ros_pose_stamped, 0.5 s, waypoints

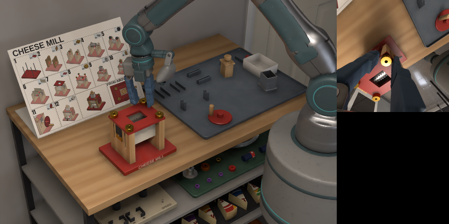R 464 315 154, -9 -7 -99, -77 -63 11, 34. Base. Camera -759 1073 1165, 67 -46 -59, -56 -83 1
pose: {position: {x: 0.4645, y: 0.3146, z: 0.1536}, orientation: {x: 0.903, y: -0.426, z: -0.026, w: 0.050}}
gripper: {position: 0.0344}
base: {forward: 0.0000, left: 0.0000, turn_left: 0.000}

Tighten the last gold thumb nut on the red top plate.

pose: {position: {x: 0.4756, y: 0.3093, z: 0.1530}, orientation: {x: 0.997, y: -0.052, z: -0.004, w: 0.057}}
base: {forward: 0.0000, left: -0.0002, turn_left: 0.000}
